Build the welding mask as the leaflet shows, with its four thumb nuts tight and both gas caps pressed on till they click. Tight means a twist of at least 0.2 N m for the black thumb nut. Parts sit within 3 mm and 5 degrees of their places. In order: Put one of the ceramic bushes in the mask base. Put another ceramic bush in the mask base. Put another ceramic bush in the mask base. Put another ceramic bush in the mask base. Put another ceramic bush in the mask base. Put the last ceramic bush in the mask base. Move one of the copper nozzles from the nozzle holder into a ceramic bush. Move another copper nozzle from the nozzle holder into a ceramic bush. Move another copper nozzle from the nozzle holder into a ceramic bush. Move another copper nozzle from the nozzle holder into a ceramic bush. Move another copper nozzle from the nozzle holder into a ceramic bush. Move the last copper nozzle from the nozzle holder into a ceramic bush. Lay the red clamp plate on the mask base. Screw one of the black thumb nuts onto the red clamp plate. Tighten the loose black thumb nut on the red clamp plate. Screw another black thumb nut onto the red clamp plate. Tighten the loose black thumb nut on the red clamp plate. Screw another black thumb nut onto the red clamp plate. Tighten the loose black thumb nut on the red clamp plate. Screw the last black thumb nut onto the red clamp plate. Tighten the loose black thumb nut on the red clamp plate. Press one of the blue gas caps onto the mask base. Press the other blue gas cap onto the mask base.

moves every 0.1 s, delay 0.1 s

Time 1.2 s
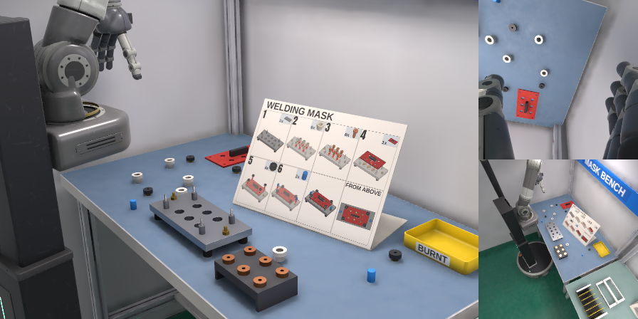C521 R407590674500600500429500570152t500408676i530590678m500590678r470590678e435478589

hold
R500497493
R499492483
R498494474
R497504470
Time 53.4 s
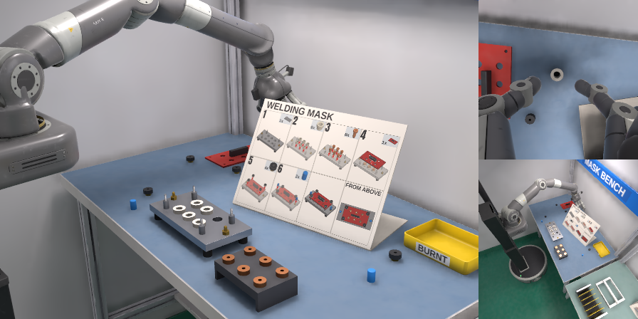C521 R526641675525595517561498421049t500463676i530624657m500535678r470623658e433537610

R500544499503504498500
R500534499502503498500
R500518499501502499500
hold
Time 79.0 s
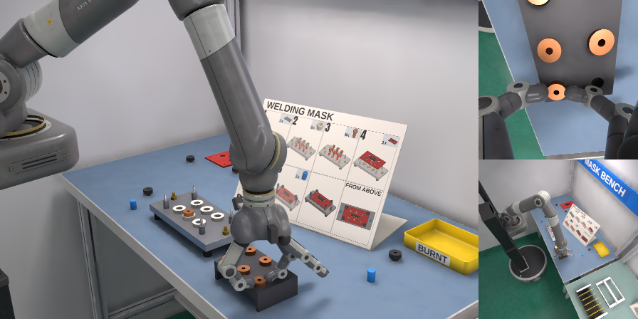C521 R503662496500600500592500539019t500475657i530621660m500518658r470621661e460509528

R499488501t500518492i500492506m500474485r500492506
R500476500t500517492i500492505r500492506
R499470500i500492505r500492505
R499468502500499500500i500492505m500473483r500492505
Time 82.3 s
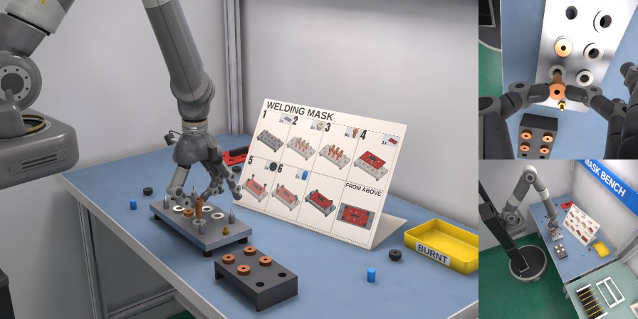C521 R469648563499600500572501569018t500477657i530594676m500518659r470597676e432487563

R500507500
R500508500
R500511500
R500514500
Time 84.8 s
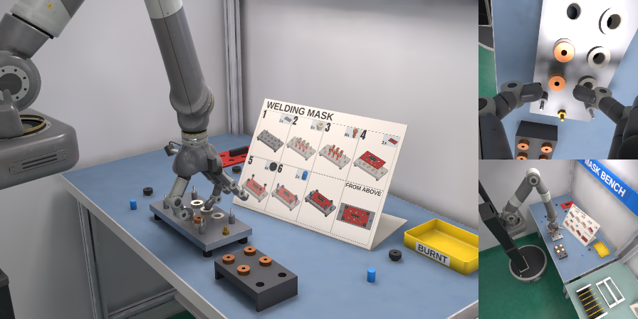C521 R469654563500600500572500569039t500467658i530621661m500530660r470621660e438492563

R507477491500493500500
R515478477500489500500i500504496
R524485464500487500500i500501499
R531493458500486501500r500503497
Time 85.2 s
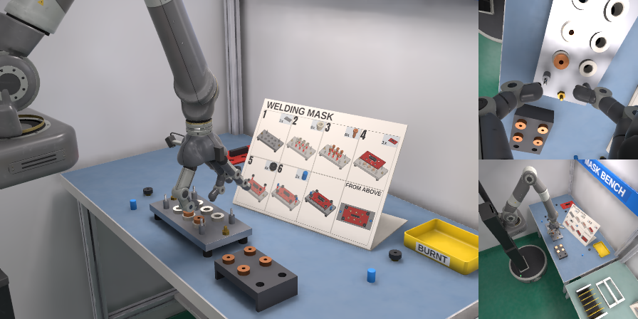C521 R474646556500600500563500578039t500467658i530625657m500530660r470622660e434487559

R531498456500486501500
R530500456500486500500e517508474
R530500456500486499500
R530501456500486499500r500503497
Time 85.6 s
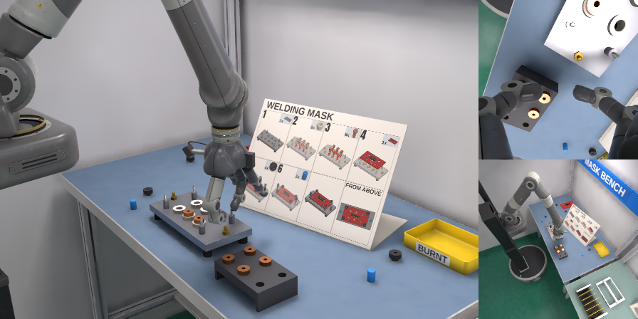C521 R489645537499600500544500590039t500467658i530625657m500530660r470621661e441489546

R530504457500486499500
R529512459499486499500
R525521465499487500500r500503497
R516526477500490500500
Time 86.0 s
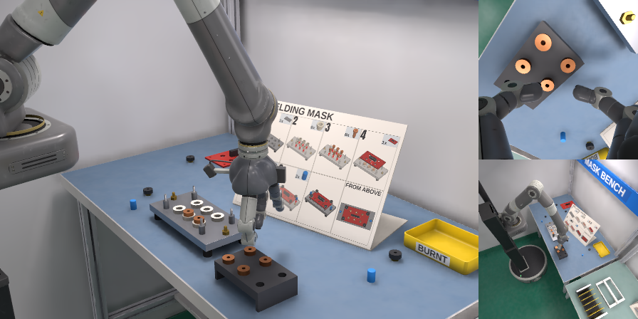C521 R503649520500600500523500597039t500467658i530625657m500530660r470619662e449495534

R507526489500493499500r500503497
R501516497r500506495
hold
R500500501500500499500r500507493
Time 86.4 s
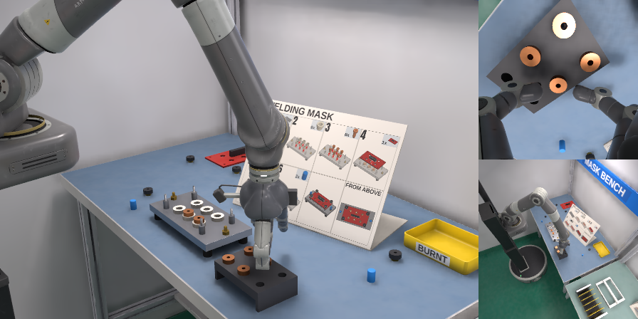C521 R506658515500600500514500599039t500467658i530625657m500530660r470620661e457504527

Rr500503497
R500501500t500505500m500496500
R500507500t500506500m500495500
R500512500
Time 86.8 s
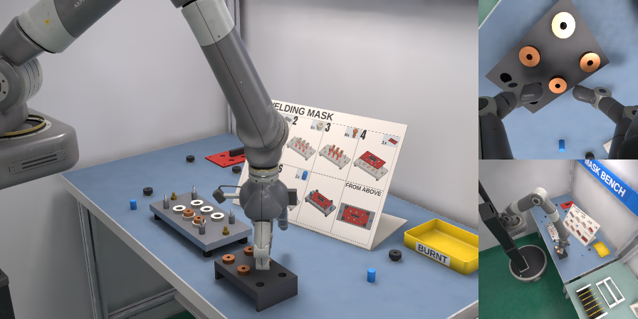C521 R506658515501600500514500599036t500469658i530625657m500528660r470621660e457504527

R500510500m500495500
R500505500500499500500t500503500m500495500
R499502501m500495500
R500502501500500500500t500503500m500495500
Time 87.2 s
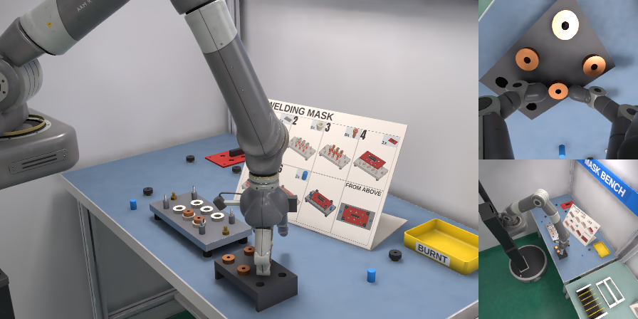C521 R506661515500600500513500599026t500474658i530625657m500523660r470621660e459506527

Rt500503500m500501500
Rt500502499i500499501m500495498
Rt500508495i500495505m500485492r500499500
Rt500514492i500493506m500475485r500496503
Rt500515492i500492507m500474485r500493505
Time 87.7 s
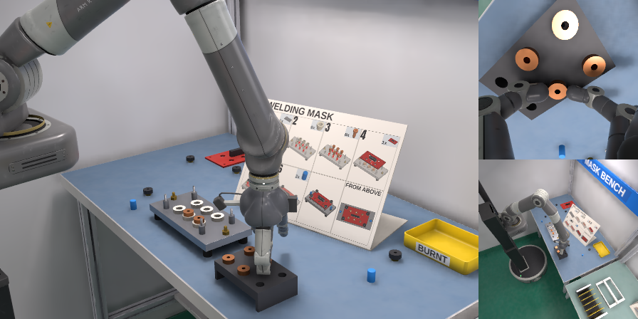C521 R506662515500600500514500599021t500476657i530624658m500520659r470620661e459506527

Rt500516492i500491507m500474485r500494504
R499498500i500493505r500497502
R499488500t500516492i500494504r500499500
R500477500i500495503
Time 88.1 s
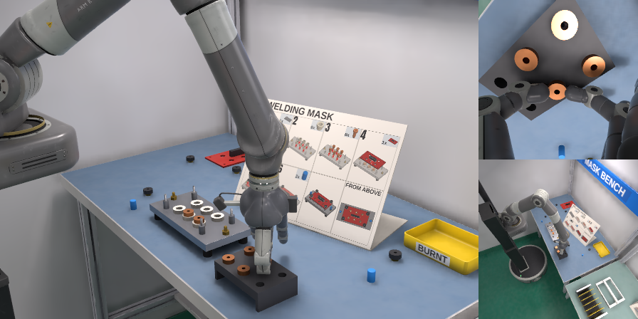C521 R506662515500600500514500599019t500476657i530612667m500519659r470607671e459506527

R500470500i500494503m500474484
R499468501500501500500i500494504r500504497e484480510
R495466507500505501500i500494504e481478515
R490466517500510501500i500494503
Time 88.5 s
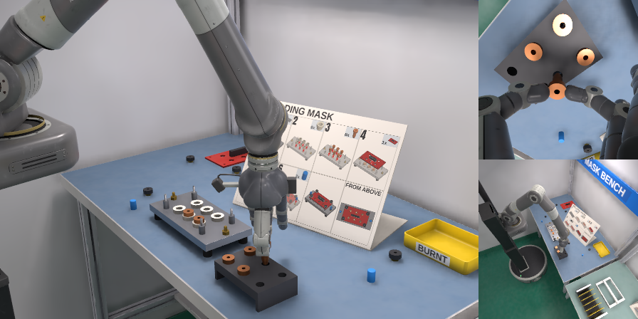C521 R506650515501600500514500599019t500476657i530605671m500519659r470603674e452498529

R482474527499513500500i500498501
R475485537499514500500
R472494542500514501500i500498501
R471499542500515501500i500498501
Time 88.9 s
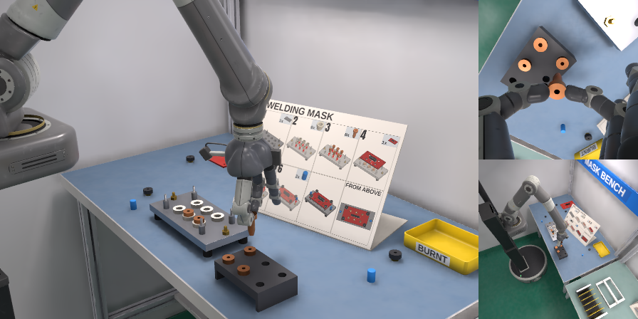C521 R498639526501600500532500595019t500476657i530601674m500519659r470602674e442488538

R471500542500514501500
R471500542500514501500
R471500543500514501500
R471500543500514501500
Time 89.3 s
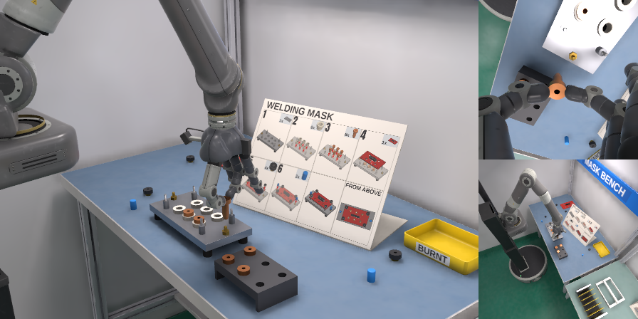C521 R484638544500600499552500585019t500476657i530600675m500519659r470602674e434484549

R471499542500514501500
R471499542500514501500
R471500542500514500500
R472501543500514500500e479498527
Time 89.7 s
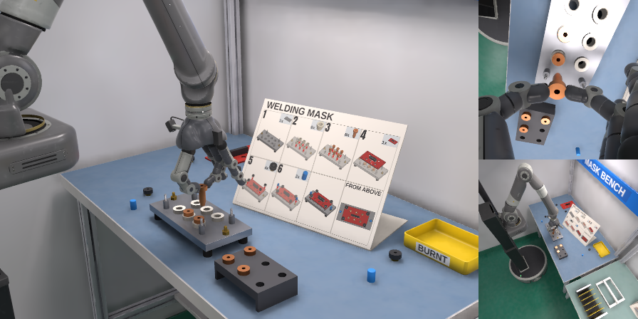C521 R470638563499600499570501572019t500476657i530600675m500519659r470602674e425482560

R473507540500514501500e484503528
R475514537501513501500e492508527
R483521524501511500500e503511521
R492522511500507500500e513513514
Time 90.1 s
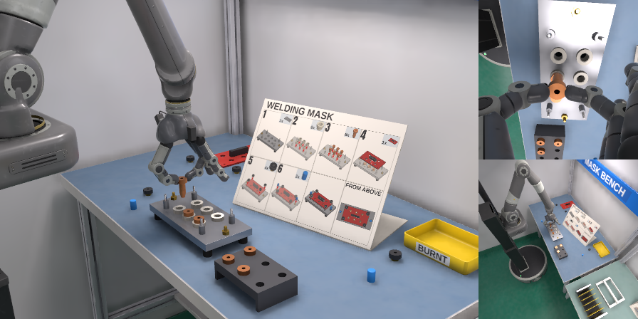C521 R458641580499600499584502555019t500476657i530600675m500519659r470602674e417483572

R498514503500503500500e511509505
R500504500501501500500
hold
hold
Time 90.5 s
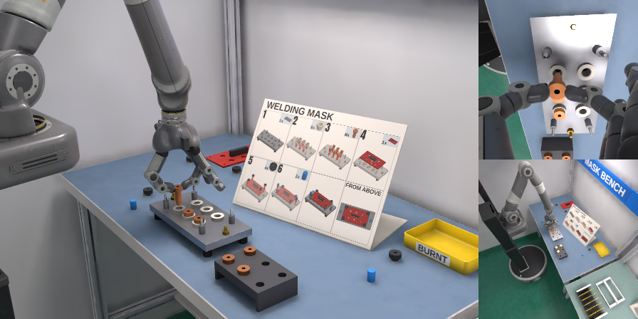C521 R455648583499600499587502549019t500476657i530600675m500519659r470602674e420487576

R500503501
R500506501
R501507500500501500500
R501507499
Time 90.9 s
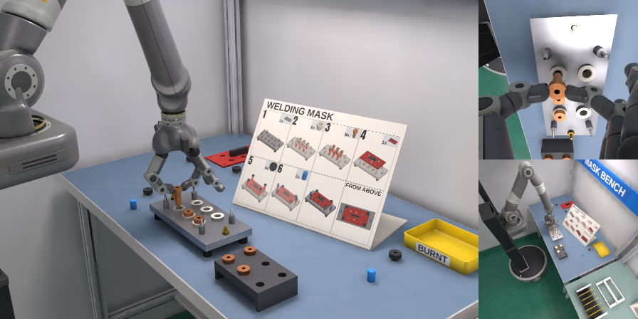C521 R455649583499600499587501549019t500476657i530600675m500519659r470602674e422488576

R500511499
R500514500
R500515500
R500514501
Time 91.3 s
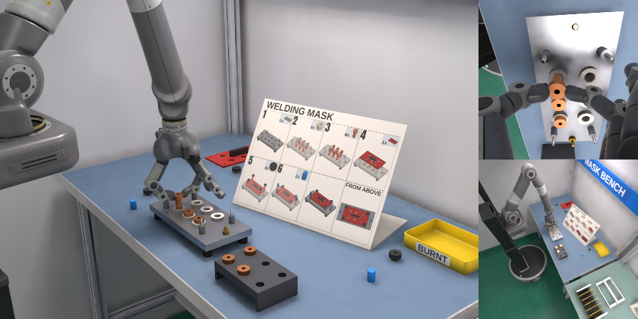C521 R455654583499600499588501548019t500476657i530600675m500519659r470602674e426491577

R500508500
hold
hold
R500500500
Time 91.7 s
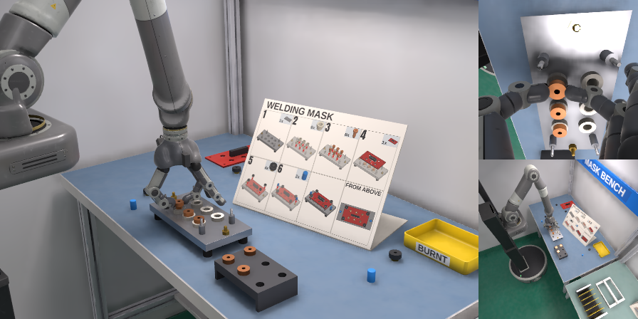C521 R455658583499600499588501548019t500476657i530600675m500519659r470602674e430494578

Rt500512494i500499500m500479488r500505497
Rt500504498m500492497r500502499
R500499499t500499500i500501500m500501500r500501500
R500498499t500498500i500501500m500502500
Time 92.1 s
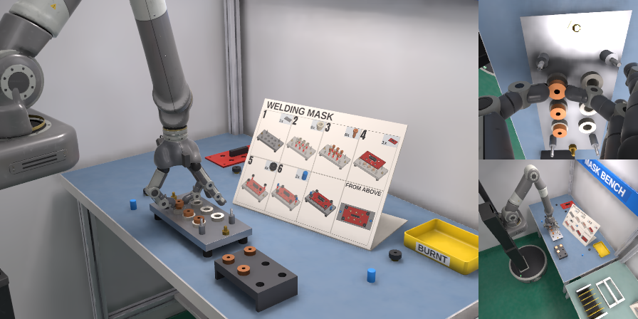C521 R455658583499600499588501548019t500476657i530598675m500519659r470603674e430494578

R500498500t500497500m500503500
R500497500t500493500i500505497m500508500r500505497
R500495500i500513492m500509500r500513491
R500493500t500495501i500514491r500516489
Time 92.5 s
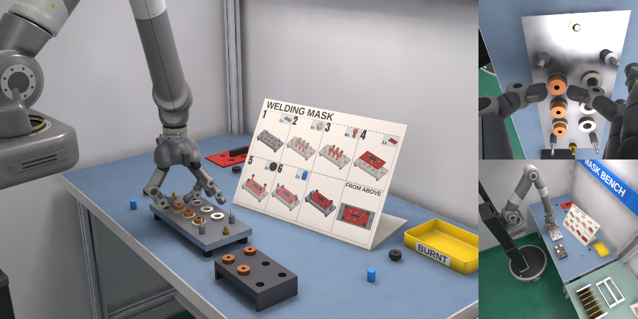C521 R455657583499600499588501548026t500473657i530600674m500522659r470603673e429493578

R500492500i500513491m500504501r500510493
R499495500i500511491
R500498500i500511491r500505496
Rr500507494
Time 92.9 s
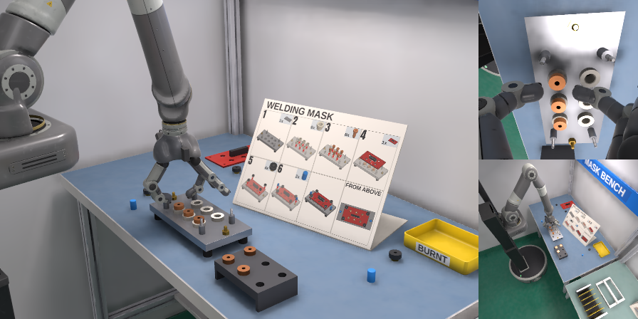C521 R455654583499600499588501548038t500468658i530616664m500529660r470616664e427491577

Rr500507494
R500498500
R502488497499503500500i500501499r500503497
R506478491499506500500
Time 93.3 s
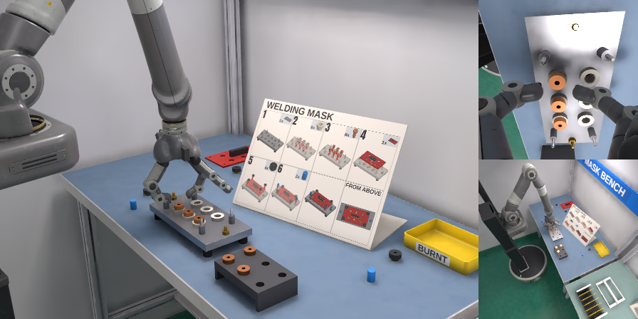C521 R455654583499600499588501548038t500468658i530624658m500529660r470623659e426491577

R515478478500508500500
R524484464500510500500r500504497
R530492457500512500500
R530498457500512500500r500503497
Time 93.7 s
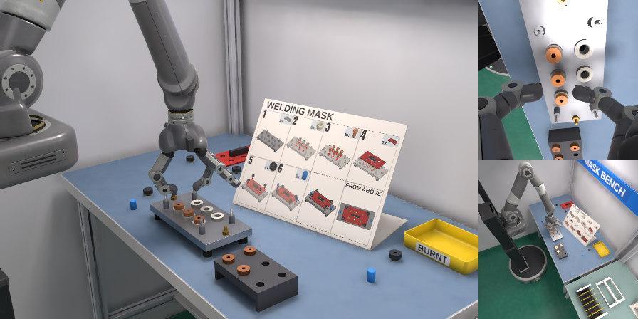C521 R462645574499600499593501537038t500468658i530625657m500530660r470622660e423486571

R529500458500512500500
R529500457500512499500
R530500456500512499500
R530500456500511500500e520510487
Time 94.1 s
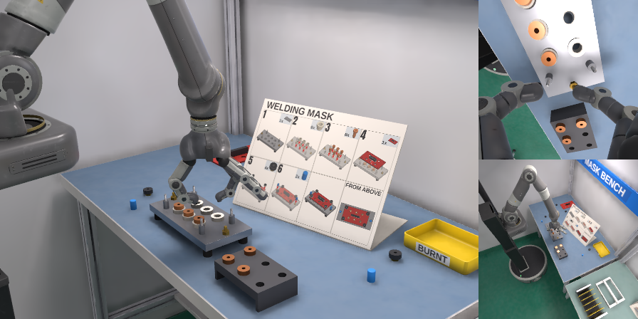C521 R476645555499600500598501519038t500468658i530625657m500530660r470625657e432488563

R529501457500511500500e520512488
R529504458499512499500e521513485
R528513460499512499500e526519484
R524522465500511499500e529524484
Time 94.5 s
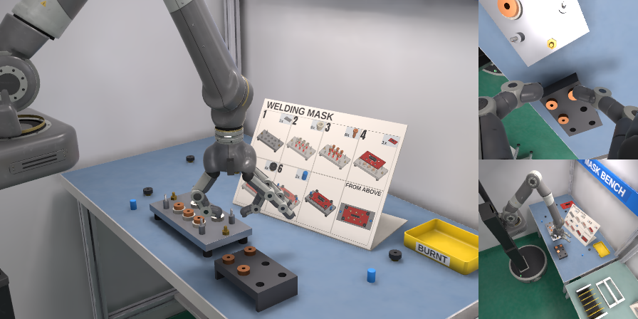C521 R490646537499600500600501501038t500468658i530625657m500530660r470625657e442493557

R515526478500509499500
R507525490500507499500
R502515498
R499505500
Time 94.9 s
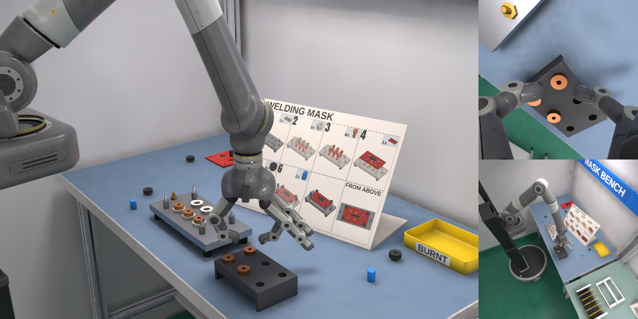C521 R498656526499600500599501487038t500468658i530625657m500530660r470625657e453503552

hold
hold
hold
hold
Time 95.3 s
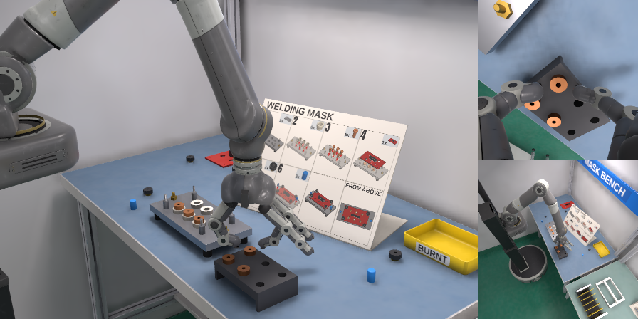C521 R498657526500600500599500486038t500468658i530625657m500530660r470625657e454503552

hold
R499500501
hold
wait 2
R501507500t500505500m500495500
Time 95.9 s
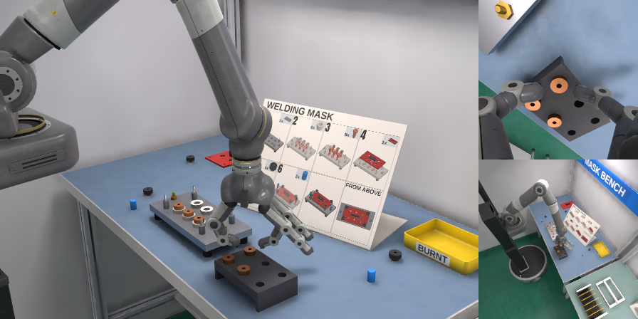C521 R498657527500600500599500486038t500468658i530625657m500530660r470625657e454503552

R502513500
R502512500t500505500m500495500
R501506500t500503500m500495500
Rt500503500m500495500
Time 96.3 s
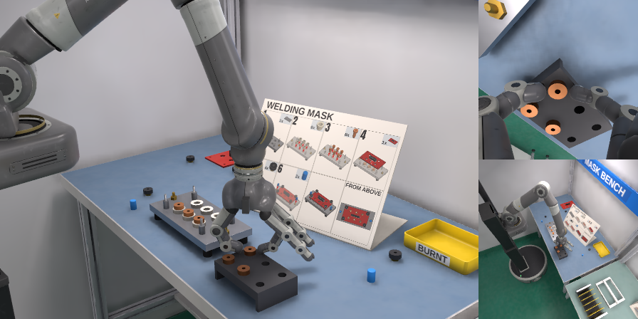C521 R499661527500600500599500486029t500472658i530625657m500525660r470625657e456506551

hold
Rt500503500m500496500
Rt500499500m500500501
Rt500505498i500497503m500490496r500496503
Rt500511494i500493506m500480489r500493506
